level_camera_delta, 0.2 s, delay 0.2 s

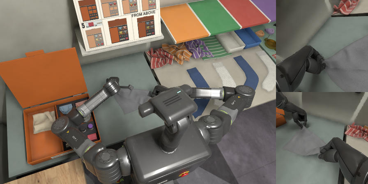R 166 1061 591, -46 86 -21, -43 0 91, 0, tips 14 42 126, 16 53 126, 6 45 63, -10 43 56, -22 42 51. L -66 1064 651, -1 100 3, 3 3 -100, 0, tips 15 -39 123, 16 -56 124, 6 -45 65, -10 -42 58, -22 -41 52. Base. Camera 1901, 6 86 51, 100 -7 0

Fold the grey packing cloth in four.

R500500500500500500501t502517494i503482493m500500500r500500500l500500500 L500500500500500500526t499520501i499481501m500501507r500502508l501502507 B500500500
